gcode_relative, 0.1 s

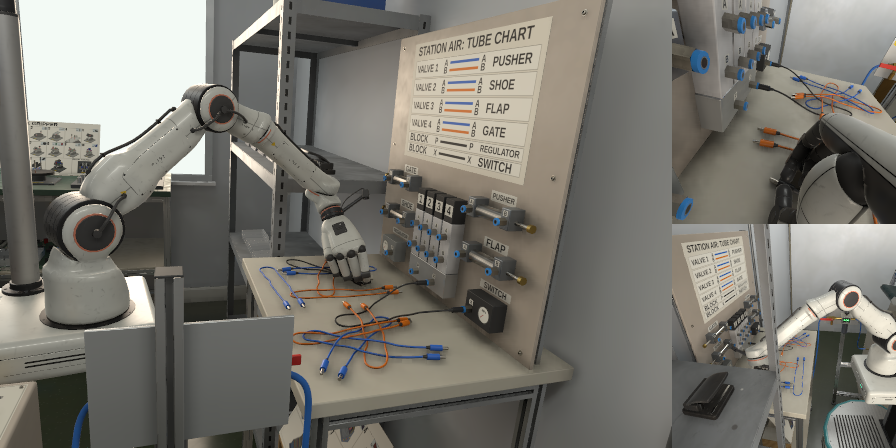R 726 20 856, 36 -12 -92, -33 -94 0, 0, tips 25 53 152, 26 79 155, 9 61 100, -14 57 89, -30 56 80. Base. Camera 73 -988 1311, 46 85 -24, 88 -46 8

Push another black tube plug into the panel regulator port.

G91 G1 X-0.1 Y0.0 Z-0.5
M100 (thumb) -0.2 -2.8 1.2
M100 (index) -0.9 2.7 1.1
M100 (ring) 0.0 0.5 -1.2
